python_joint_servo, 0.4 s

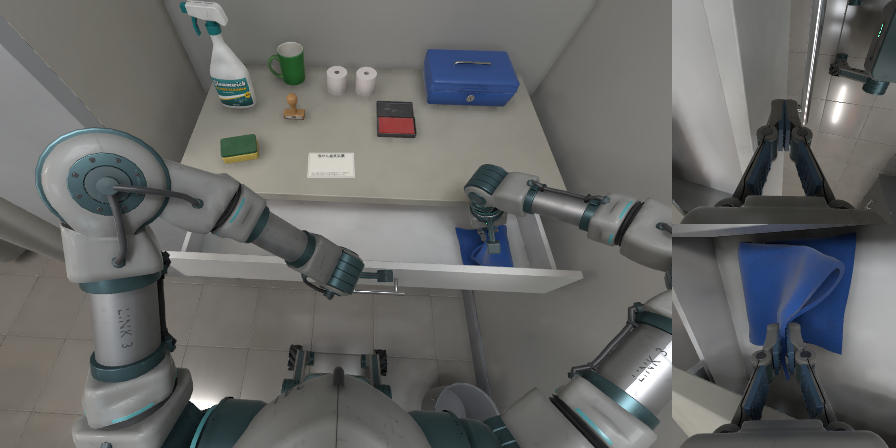R joints -44 136 38 105 94 -80 50, 503 -372 838, -3 -42 -91, 0 91 -42, 5. L joints 145 4 -126 129 -82 47 22, 362 6 841, 24 0 -97, -97 1 -24, 0. Torso joints 222. Base. Camera 157 3 1504, 47 3 -88, 5 -100 0
right.servo_j([-0.776, 2.378, 0.666, 1.824, 1.644, -1.403, 0.868])
right.gripper.move(0.005)
left.servo_j([2.522, 0.073, -2.194, 2.259, -1.438, 0.813, 0.380])
left.gripper.move(0.000)
torso.move(0.222)
base.move(0.000, 0.000, 0.000)

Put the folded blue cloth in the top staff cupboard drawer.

right.servo_j([-0.775, 2.151, 0.743, 1.750, 1.839, -1.293, 0.577])
right.gripper.move(0.004)
